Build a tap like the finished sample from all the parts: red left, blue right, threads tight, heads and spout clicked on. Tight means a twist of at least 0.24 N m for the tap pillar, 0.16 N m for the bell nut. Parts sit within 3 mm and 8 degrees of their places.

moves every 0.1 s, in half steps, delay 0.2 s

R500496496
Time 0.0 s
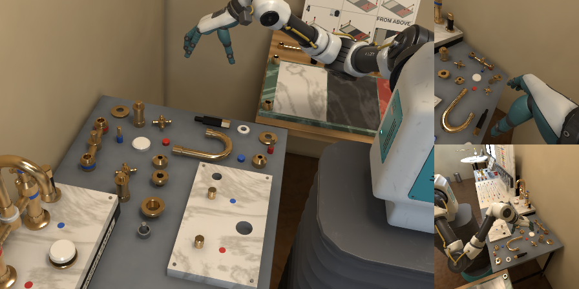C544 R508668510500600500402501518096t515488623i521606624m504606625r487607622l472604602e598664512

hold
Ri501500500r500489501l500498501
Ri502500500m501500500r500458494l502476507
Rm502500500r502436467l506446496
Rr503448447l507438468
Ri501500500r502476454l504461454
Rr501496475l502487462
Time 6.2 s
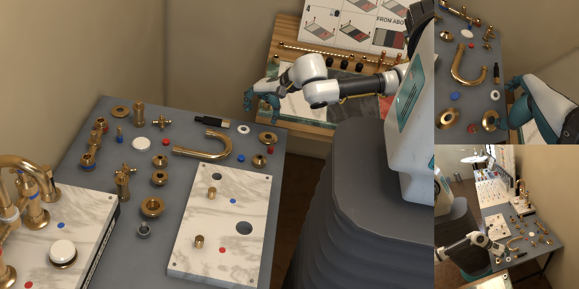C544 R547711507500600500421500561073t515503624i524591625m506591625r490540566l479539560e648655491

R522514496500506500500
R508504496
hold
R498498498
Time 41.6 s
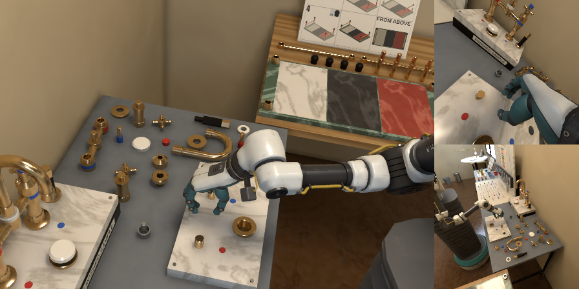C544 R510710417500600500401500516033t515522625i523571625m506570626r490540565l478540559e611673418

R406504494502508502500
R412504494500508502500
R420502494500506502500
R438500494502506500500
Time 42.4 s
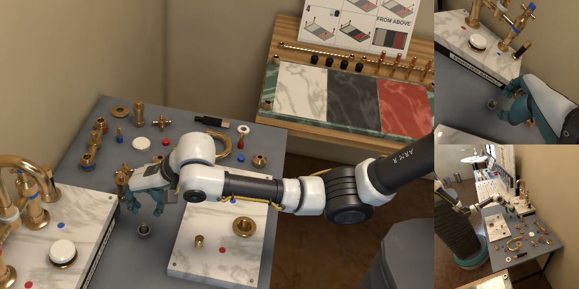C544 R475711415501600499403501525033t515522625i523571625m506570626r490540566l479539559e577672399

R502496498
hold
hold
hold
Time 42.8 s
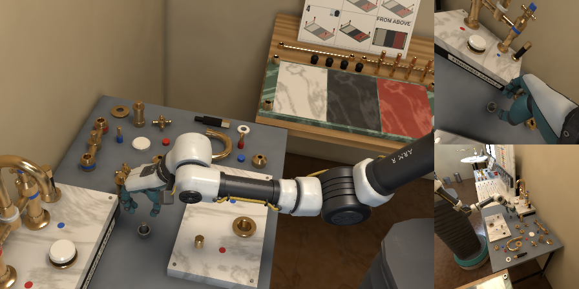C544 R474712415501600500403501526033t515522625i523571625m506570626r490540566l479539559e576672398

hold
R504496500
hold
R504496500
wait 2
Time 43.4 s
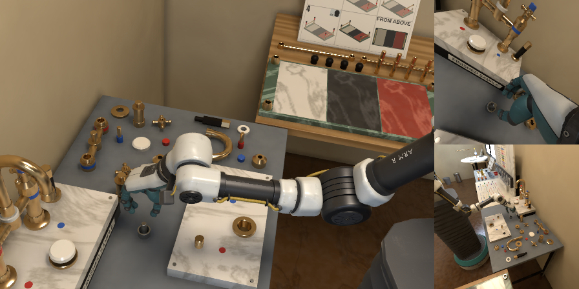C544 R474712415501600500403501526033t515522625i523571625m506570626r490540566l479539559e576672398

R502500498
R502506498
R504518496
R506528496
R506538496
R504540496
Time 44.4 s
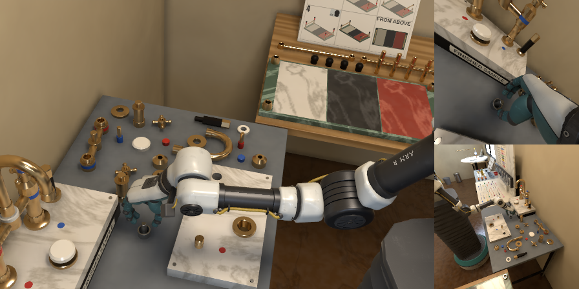C544 R475722415501600500403501526033t515522625i523571625m506570626r490540566l479539559e577673397

R502504498
hold
hold
Rt500507500i500495500m500494500
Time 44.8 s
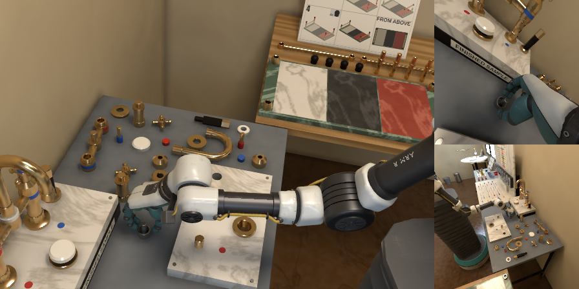C544 R475725414501600500403501526033t515522625i523571625m506570626r490540566l479539559e577673396

hold
Rm500494500
Rt500506500i500495500m500494500
Rt500505500i500495500m500494500
Rt500505500i500495500m500494500
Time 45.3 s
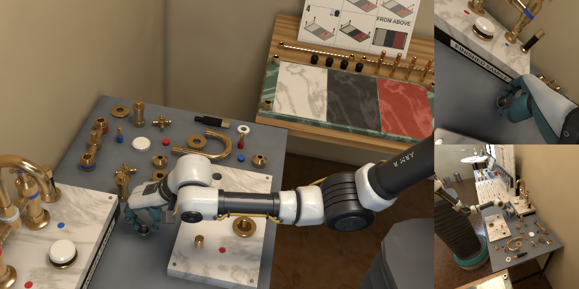C544 R475725414501600500403501526022t515529625i523566625m506565626r490540566l479539559e577673396

Rt500506500i500495500m500494500
Rt500506500i500495500m500494500
Rt500506499i500495500m500494499
Rt500501499i500494500m500498499
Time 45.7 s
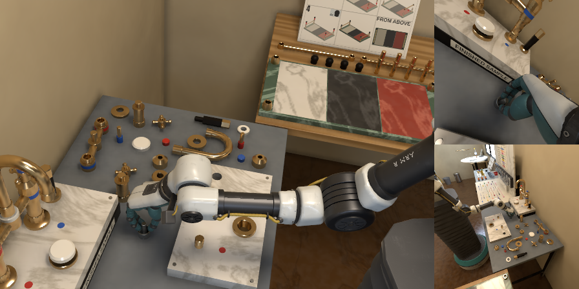C544 R475725414501600500403501526010t515534625i523561625m506558626r490540566l479539559e577673396

Rt500508497i499497499m500497498r500500499
Rt501514495i499495497m500495497r500500497l500500498
Rt502518494i498495497m500494497
Rt501513496m500495498r500500497l501500497
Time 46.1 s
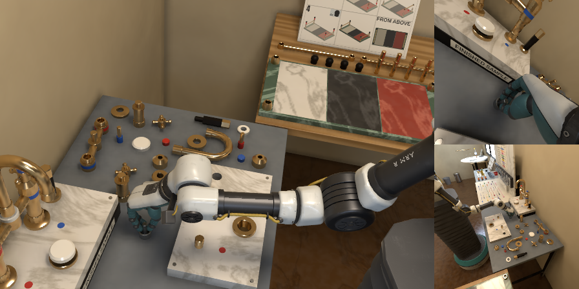C544 R475725414501600500403501526005t515536625i524557626m506554625r490540566l479539559e577673396

Rt501511496i498492497r500500497
Rl501501497
Rm499496498r500500497
hold
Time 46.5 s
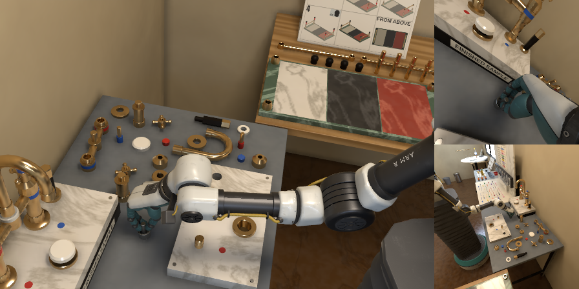C544 R475725414501600500403501526002t515540624i524559626m507553625r490540562l480539556e577673396

R502492498t501512496r500501497l500500498
R502484498i498491497m500496498l500500498
R502466498r500501498
R504446498t501509497m500499500r500501498l500501498
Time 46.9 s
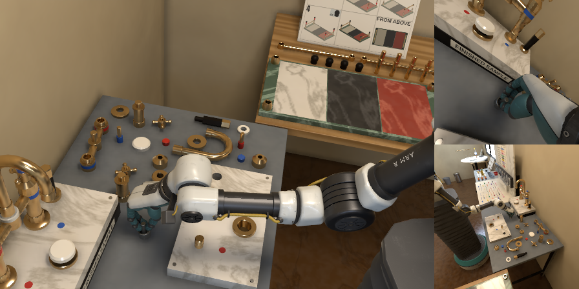C544 R475725414501600500403501526001t515540624i524559625m506552624r490540559l479540554e577673396

R516434502
R536436508
R558450512t501510497r499501499l500501499
R578470518t501512496i498489496
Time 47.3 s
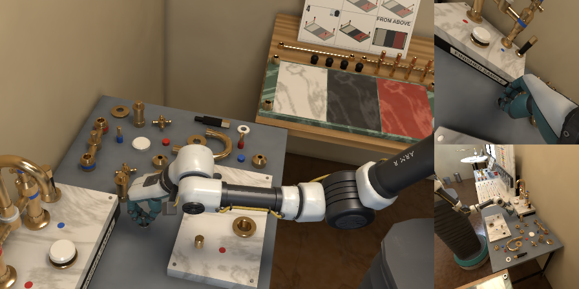C544 R476717414501600500403501526000t515540624i524559626m506551624r491541557l479541551e579673398

R588484516t502514495i498488496m500498499r499502499
R588492512i498487495
R588494506t502515494
R588496502m500497499
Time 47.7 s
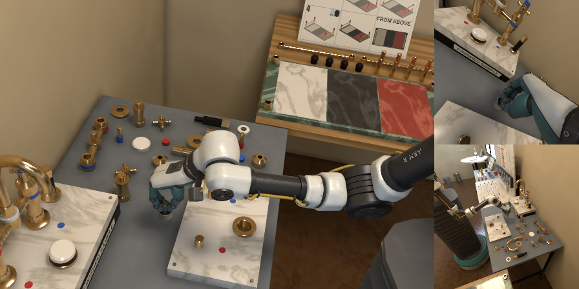C544 R490710418500600500403500526000t515541624i524559626m506551624r490542556l478542551e592675406

R590498498
R590496498
R588496496
R586496496t503511496m500499499
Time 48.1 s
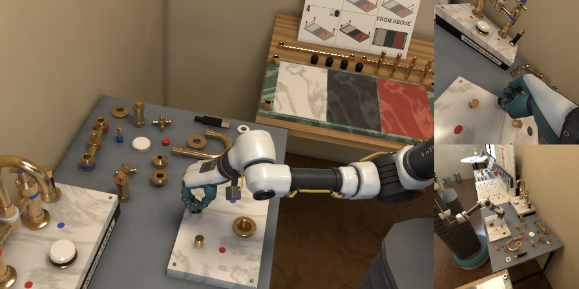C544 R505710419500600500403500526000t514541623i524559625m506551624r490543556l478542550e610673416

R580498496t503509497i497489496m501500500
R576498498m501501500
R560500498
R542500498t502509497m500501501
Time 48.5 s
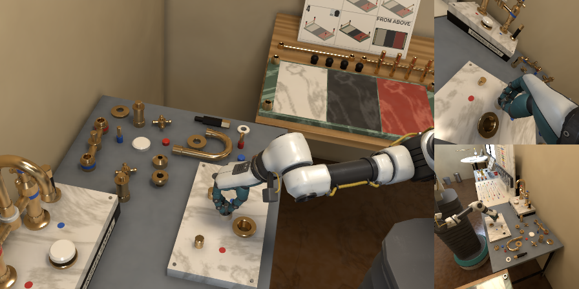C544 R525709418500600500403500526000t515541624i524559625m506551624r490543556l478542550e627665426

R522500496
hold
hold
hold
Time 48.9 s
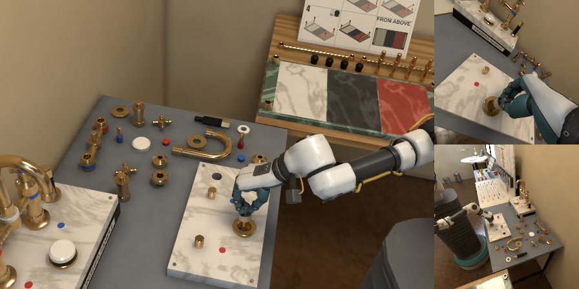C544 R534710419500600500403500526000t515541624i524559626m506551624r490543556l478542550e636658433

hold
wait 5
R496500498
hold
R496498496
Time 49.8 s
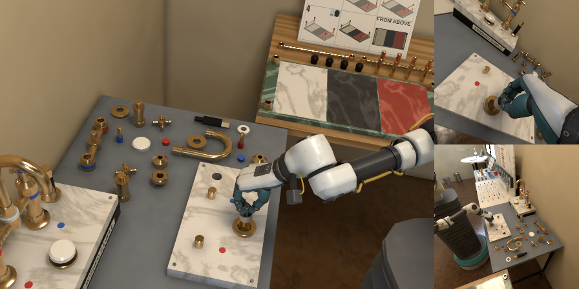C544 R534710418501600500403501526000t515541624i524559626m506551625r490543556l478542550e636658433

hold
hold
hold
R500502498500500502500
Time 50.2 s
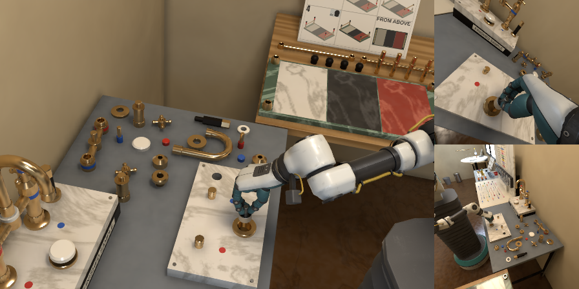C544 R534710418501600500403501526000t515541624i524559626m506551625r490543556l478542550e635658432

R500506496
R502512494500500502500
R500516492502500504500
R502518492502500504500
R502518494502500504500
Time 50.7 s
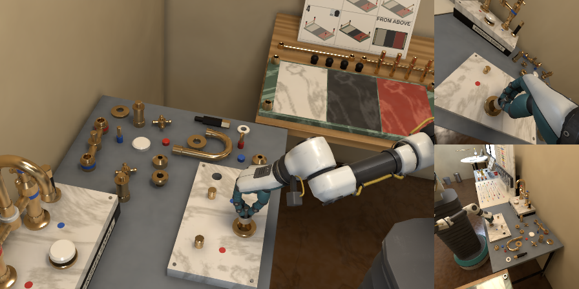C544 R534711418499600500403500526000t515541624i524559626m506551625r490543556l478542550e637659431

R502514496502500504500
Rt503509497m500502501
R500502498
hold
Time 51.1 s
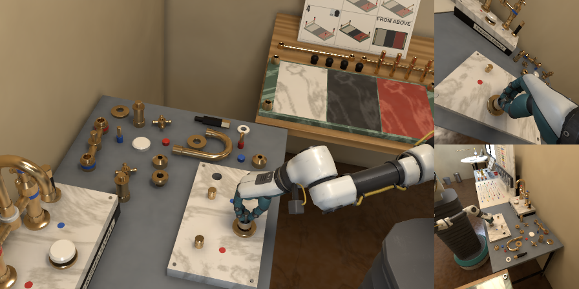C544 R535715417497600501403497526000t515541624i524559626m506551625r490543556l478542550e639662425

hold
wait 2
R498498496
R496500496
R496502496
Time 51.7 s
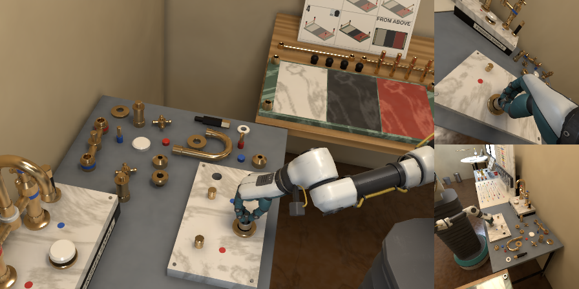C544 R535716417496600501403496526000t515541624i524559626m506551625r490543556l478542550e639663425

R496506498
R498508498
R500510498
R500510496
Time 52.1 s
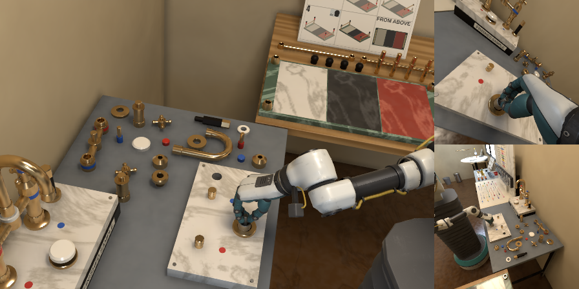C544 R535717417496600501403496526000t515541624i524559626m506551625r490543556l478542550e639663423

R498510496
R496510496
R496510498
R498508498
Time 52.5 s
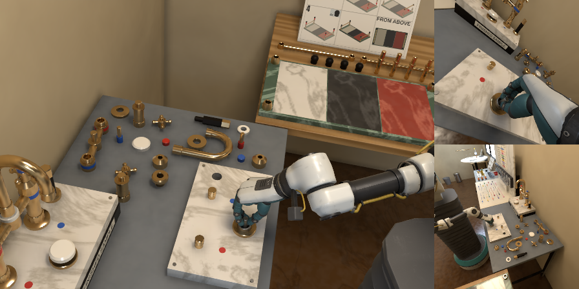C544 R535719417496600501403496526000t515541624i524559626m506551625r490543556l478542550e640665421

R498508498
hold
R498502498
hold
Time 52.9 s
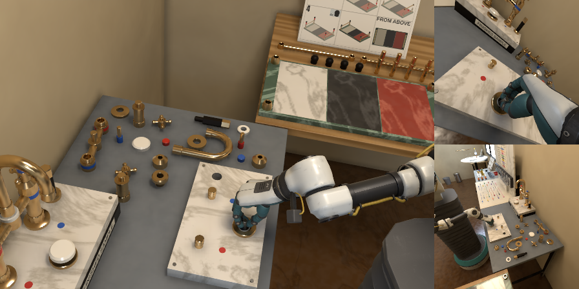C544 R535721417496600501403496526000t515541624i524559626m506551625r490543556l478542550e639666420

hold
Rt501504499i499494498m500501500
Rt499500500i500499500m500500499
Rt500498500i500502500m500502500
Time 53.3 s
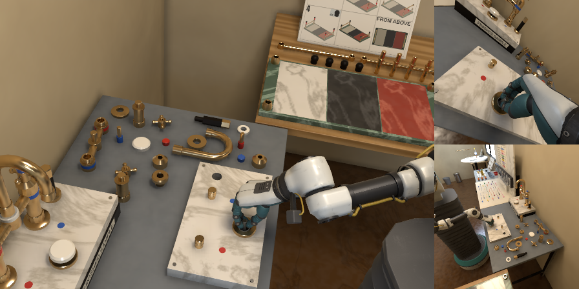C544 R535722417496600501403496526000t515541624i524559626m506551625r490543556l478542550e639666419

Rt500496500i500504500m500505501
Rt500489500i500510499m500515501r500499502l500499501
Rt500485500i500514499m500521501r501496503l500498505
Ri499508499m500516500r500499505l500499504
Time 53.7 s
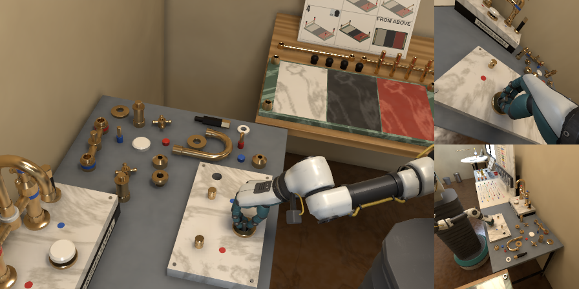C544 R535722417496600501403496526006t515537624i524562626m506554625r490543556l478542551e639666419

Rt500490500i499501500m501507500r500499504l501498504
Rm501500500r500501505l501499504
Rt500499500r500499505l501499504
hold
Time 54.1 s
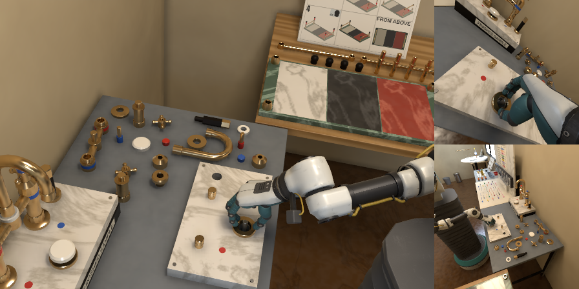C544 R535722417496600501403496526033t515523624i524571625m506571625r490541561l478539555e639666419

Rr500500502
R498496498r500500501l500500501
R498492498r500500501
R498484498
R498476496
